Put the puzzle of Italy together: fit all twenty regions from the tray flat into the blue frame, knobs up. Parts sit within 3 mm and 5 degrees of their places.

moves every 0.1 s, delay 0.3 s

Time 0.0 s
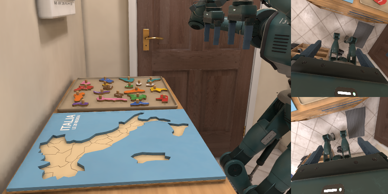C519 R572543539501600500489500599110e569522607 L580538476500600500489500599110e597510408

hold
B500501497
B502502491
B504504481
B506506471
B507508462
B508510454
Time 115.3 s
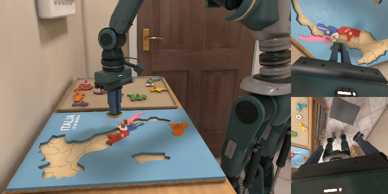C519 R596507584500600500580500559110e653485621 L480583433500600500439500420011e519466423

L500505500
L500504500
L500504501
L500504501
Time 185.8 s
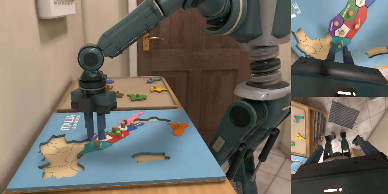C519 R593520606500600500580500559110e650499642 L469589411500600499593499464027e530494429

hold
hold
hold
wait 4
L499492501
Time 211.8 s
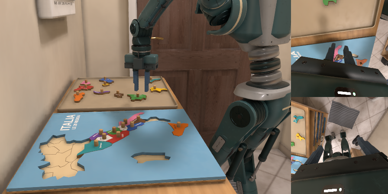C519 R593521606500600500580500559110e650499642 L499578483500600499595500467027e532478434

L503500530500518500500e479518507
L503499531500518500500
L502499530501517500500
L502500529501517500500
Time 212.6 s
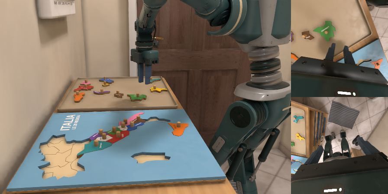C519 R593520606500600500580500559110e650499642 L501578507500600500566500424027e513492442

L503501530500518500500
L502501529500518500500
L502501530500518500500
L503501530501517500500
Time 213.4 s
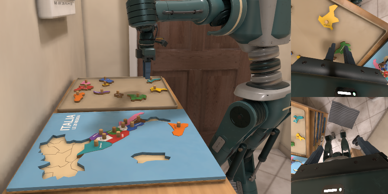C519 R593521606500600500580500559110e650499642 L503579532500600500519500402027e497514459

L502502529500518500500
L502502529500517500500
L503503529500517500500
L503503529500518500500
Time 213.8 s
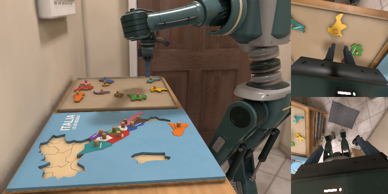C519 R593520606500600500580500559110e650499642 L504580543500600500496500400027e494521469

L503503529501518500500
L503503529501517500500
L503503529500517500500
L503503529500517500500
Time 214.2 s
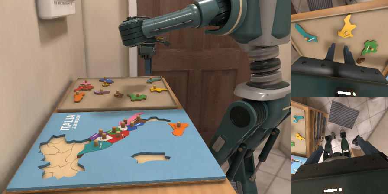C519 R593521606500600500580500559110e650499642 L505581557500600499467499406027e491529485

L503504529500518500500
L503504529501517500500
L503504530501512500500
L503505530500507501500
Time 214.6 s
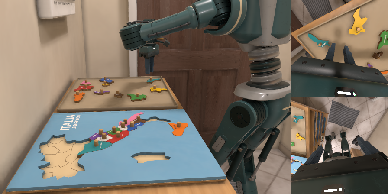C519 R593521606500600500580500559110e650499642 L507583569500600500444500417027e491533498

L502507526500504501500
L502508519
L501507510
L500507504
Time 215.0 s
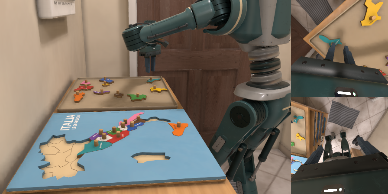C519 R593521606500600500580500559110e650499642 L508585582500600499432499427027e493535510

L500506500
L501504500
hold
hold
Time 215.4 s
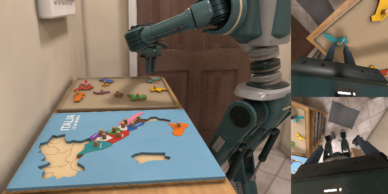C519 R593520606500600500580500559110e650499642 L508588586500600500431500427027e494536512

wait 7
L500501500
L501503500
L501504500
L501505501
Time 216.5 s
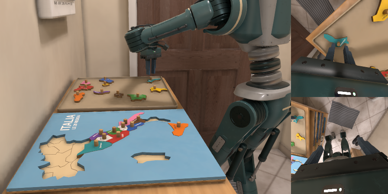C519 R593521606500600500580500559110e650499642 L508589586500600500431500427027e494537512

L501505501
L501506501
L501506501
L501506500
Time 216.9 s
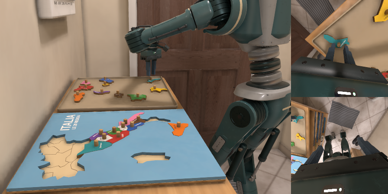C519 R593521606500600500580500559110e650499642 L509590586500600500431500427027e494537512

L500506500
L500506500
L500506500
L500505499
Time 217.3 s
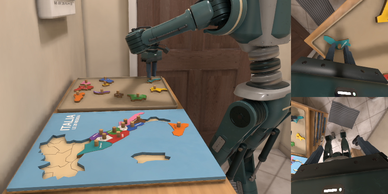C519 R593521606500600500580500559110e650499642 L509593586500600500431500427027e495538512

L500505499
L500504500
L500503501
L500502501
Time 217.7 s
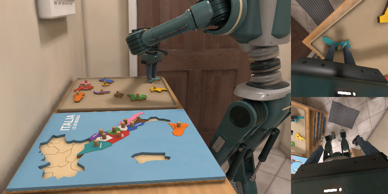C519 R593521606500600500580500559110e650499642 L509595586500600500431500427027e495539512

hold
hold
hold
L499500500500500499473
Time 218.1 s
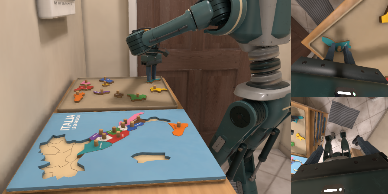C519 R593521606500600500580500559110e650499642 L509596586500600500431500427027e495540512

hold
L500500499
hold
L500500500
hold
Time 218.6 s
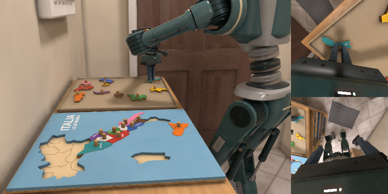C519 R593521606500600500580500559110e650499642 L509596586501600500431500427011e495540512

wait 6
L500492499
L500483498
L501474491
L501471483
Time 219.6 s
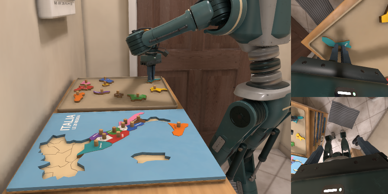C519 R593521606500600500580500559110e650499642 L509595586501600500431500427011e495539512

L499474471
L498479462500502500500
L499485457499506500500
L500488455499509500500
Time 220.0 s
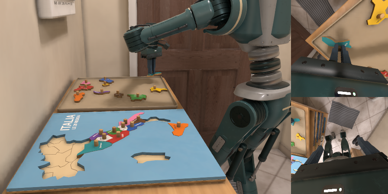C519 R593521606500600499580500559110e650499642 L509584579500600500431500427011e492535505

L500492454499511500500
L500495454500511499500
L500496455500511499500
L500497456499511500500
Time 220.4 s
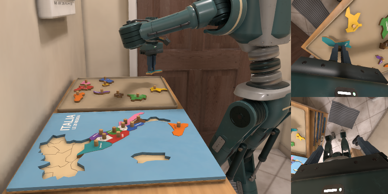C519 R593521606500600499580500559110e650499642 L509579560500600500423500436011e491529487

L499497455499511500500
L498497454500511500500
L499497454500511500500
L501498455500510499500
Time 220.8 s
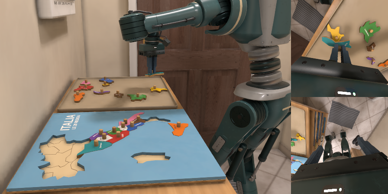C519 R593521606500600499580500559110e650499642 L509577541500600500414500449011e494519468

L501499455499510499500
L500500454499511500500
L499501453500511500500e537461467
L498501454500511500500e540463471
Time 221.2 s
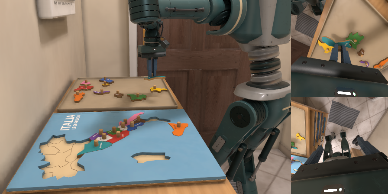C519 R593521606500600499580500559110e650499642 L509576522500600500407500463011e504503449

L498500454500511500500e542465476
L499501453499511500500
L500501453500511500500
L500503453500511500500
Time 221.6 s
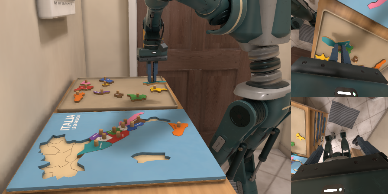C519 R593521606500600500580500559110e650499642 L508577502500600500402500479011e521487437

L500503453500511500500
L501504454499510499500e533484494
L501506454499509500500
L500508455500507500500
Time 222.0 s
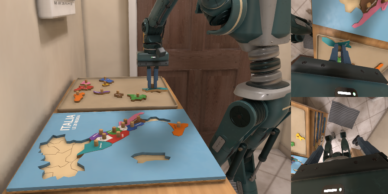C519 R593520606500600500580500559110e650499642 L509578482500600500400500494011e538475433

L500511459
L500514465
L501518478
L501518489
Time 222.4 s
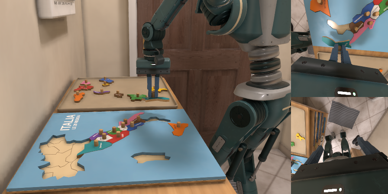C519 R593520606500600500580500559110e650499642 L509581463500600500400500504011e548471431

L501514497e493509497
L500509499
L500505500
L500504500
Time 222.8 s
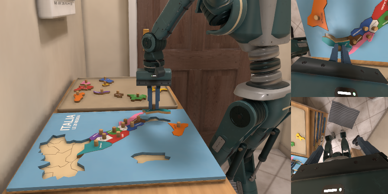C519 R593520606500600500580500559110e650499642 L509588457500600500400500504011e546474430

L500503500
L501503500
L501502500
L500501500
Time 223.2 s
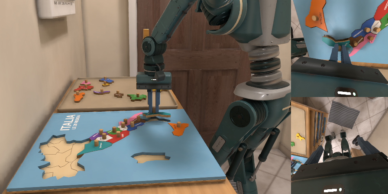C519 R593521606500600500580500559110e650499642 L509590457500600500400500504011e545475430

hold
hold
hold
hold
hold
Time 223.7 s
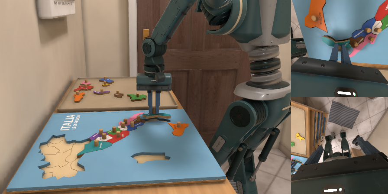C519 R593521606500600500580500559110e650499642 L509591457500600500400500504011e545476430

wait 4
L500501500
L500502500
L500503501
L500503501
L500503500
L500503500
hold
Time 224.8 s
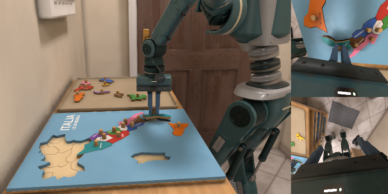C519 R593521606500600500580500559110e650499642 L510592457500600500400500504011e544476430

L500502500
hold
hold
hold
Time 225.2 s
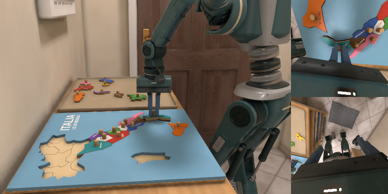C519 R593521606500600500580500559110e650499642 L510593457500600500400500504011e543477430

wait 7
L499500499
hold
hold
L500501501
hold
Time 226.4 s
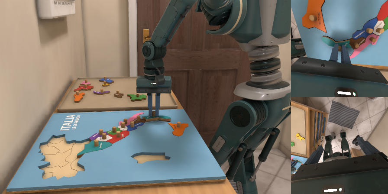C519 R593521606500600500580500559110e650499642 L509593457500600500400500504011e543477430

L500501500
L500501500
L500502500
hold
L500501500
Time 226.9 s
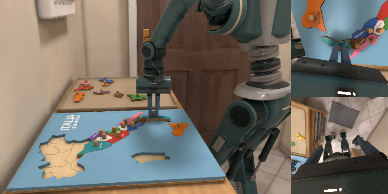C519 R593521606500600500580500559110e650499642 L509593457500600500400500504011e543477430

L500501500
L500502500
L500502500
L500502500
